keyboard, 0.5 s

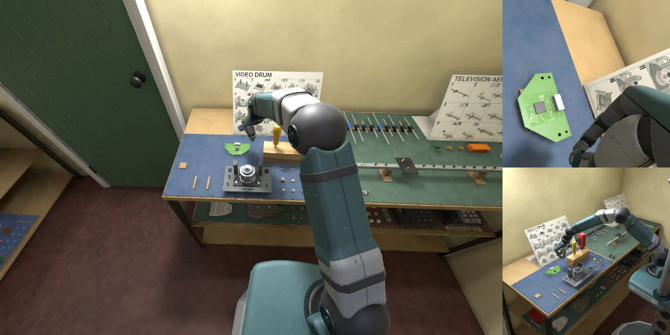R 4 631 640, 19 97 -13, -45 20 87, 0, tips 16 40 122, 17 50 123, 6 44 71. Base. Head 10 53. Camera 729, 0 80 60, 100 0 0

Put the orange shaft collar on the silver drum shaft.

> d4 f20 w45 k4 q1 l2 thumb -3 -23 10 index -5 25 10 middle 0 0 3
